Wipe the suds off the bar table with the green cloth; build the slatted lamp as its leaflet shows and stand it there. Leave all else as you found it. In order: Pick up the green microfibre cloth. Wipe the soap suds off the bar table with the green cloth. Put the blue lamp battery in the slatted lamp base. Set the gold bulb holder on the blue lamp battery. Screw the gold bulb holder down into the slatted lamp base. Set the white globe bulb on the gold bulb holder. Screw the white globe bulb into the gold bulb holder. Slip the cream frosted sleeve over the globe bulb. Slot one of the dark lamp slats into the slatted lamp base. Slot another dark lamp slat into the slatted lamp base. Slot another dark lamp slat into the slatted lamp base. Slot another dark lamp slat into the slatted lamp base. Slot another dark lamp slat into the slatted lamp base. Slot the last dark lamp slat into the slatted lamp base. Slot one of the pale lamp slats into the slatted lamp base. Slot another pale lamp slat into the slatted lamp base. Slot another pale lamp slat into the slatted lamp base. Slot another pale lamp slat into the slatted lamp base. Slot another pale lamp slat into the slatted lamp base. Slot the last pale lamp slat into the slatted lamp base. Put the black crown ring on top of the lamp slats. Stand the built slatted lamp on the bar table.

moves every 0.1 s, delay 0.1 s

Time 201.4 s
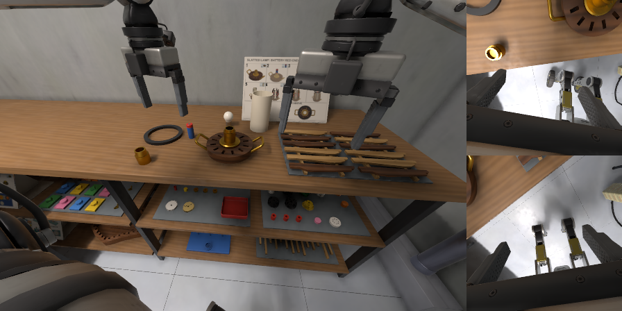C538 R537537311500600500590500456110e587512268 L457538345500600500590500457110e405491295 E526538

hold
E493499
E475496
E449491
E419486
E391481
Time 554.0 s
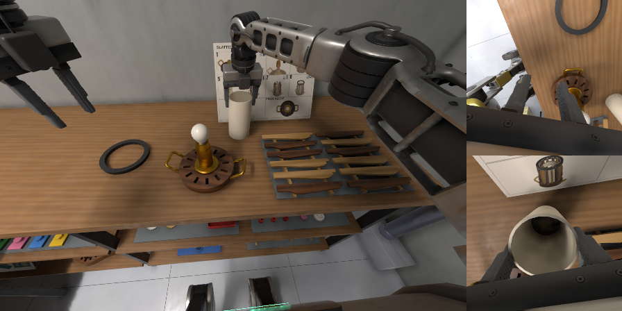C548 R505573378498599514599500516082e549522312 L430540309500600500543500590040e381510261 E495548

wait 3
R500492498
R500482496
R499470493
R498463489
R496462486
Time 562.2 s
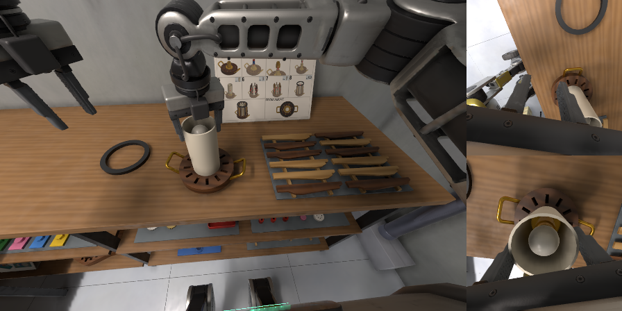C548 R478565328494599514592500540082e553511311 L430541309500600500543500590040e381510261 E495548

hold
hold
R500509500498499500500
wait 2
R500503501499500500500
R500505500499499500500
hold
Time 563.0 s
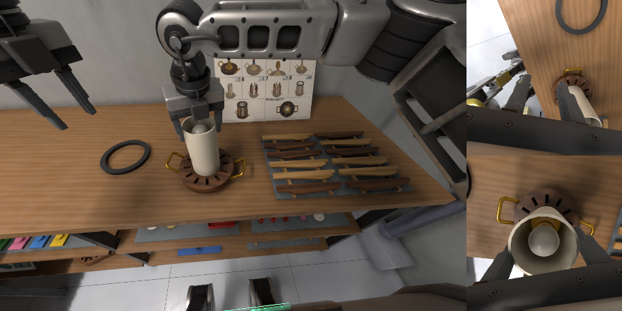C548 R478565328494599513592500540082e553511310 L430541309500600500543500590040e381510261 E495548

R500504500
hold
hold
hold
hold
hold
R500503500
R500502500
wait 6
R500502500499500500500
hold
hold
R500501500
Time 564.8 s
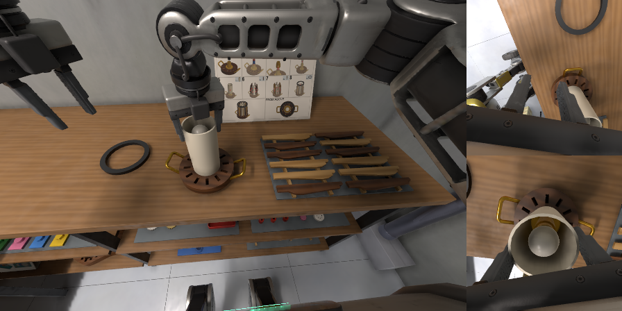C548 R478565328494599513591500541082e553511310 L430541309500600500543500590040e381510261 E495548

R500500499
R500498499
hold
R500498500
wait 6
R500496501500500500492
R500493501
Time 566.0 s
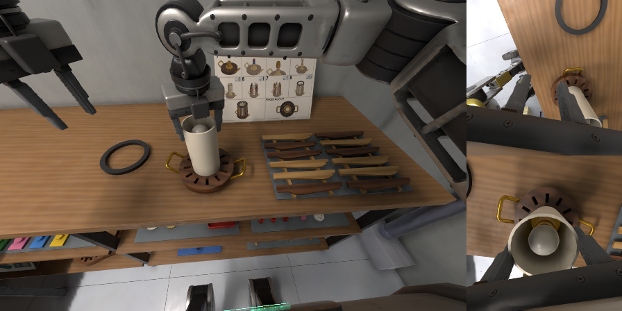C548 R478565328494599512591501541082e554511310 L430541309500600500543500590040e381510261 E495548

R500492500
R500493500
hold
hold
hold
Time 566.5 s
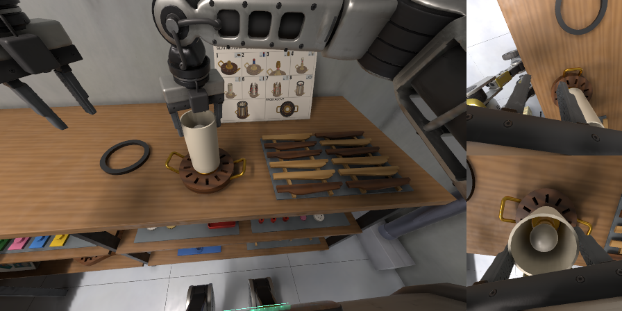C548 R478561328494599512591501541082e553510310 L430541309500600500543500590040e381510261 E495548

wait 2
R499501500
R499503500500500499500
R499504500
R500504500
R500504500
R501504500
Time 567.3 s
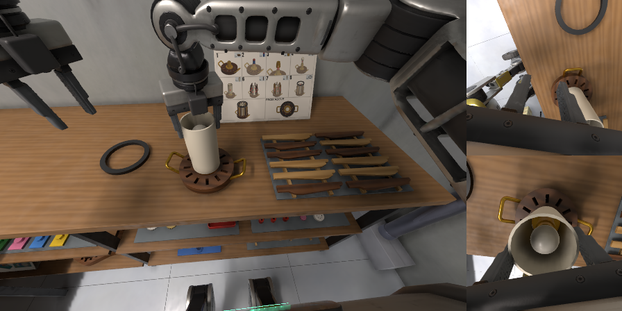C548 R478563328495599512591500541082e553511310 L430541309500600500543500590040e381510261 E495548

R501504500
R501504500
R500503500
hold
hold
